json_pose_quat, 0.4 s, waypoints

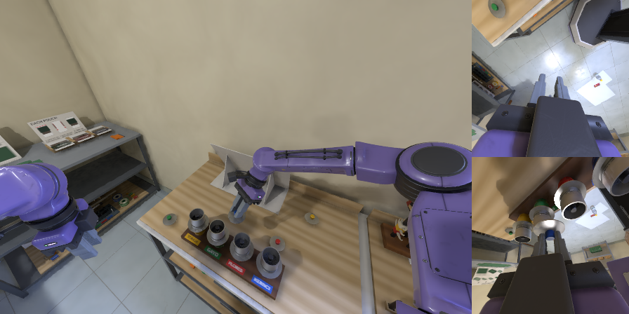R 486 -82 224, -16 47 -87, -94 -35 -1, 18. L 392 298 303, 0 0 -100, -99 -14 0, 21. Base. Camera 137 -16 713, 80 -14 -58, -18 -98 0
{"right": {"position": [0.486, -0.082, 0.224], "rotation": [0.151, -0.795, 0.549, 0.208], "gripper": 0.018}, "left": {"position": [0.392, 0.298, 0.303], "rotation": [0.001, -0.756, 0.654, -0.001], "gripper": 0.021}, "base": [0.000, 0.000, 0.000]}

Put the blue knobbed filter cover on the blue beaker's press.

{"right": {"position": [0.384, -0.148, 0.218], "rotation": [0.120, -0.860, 0.439, 0.229], "gripper": 0.007}, "left": {"position": [0.391, 0.298, 0.303], "rotation": [0.002, -0.756, 0.654, -0.001]}}
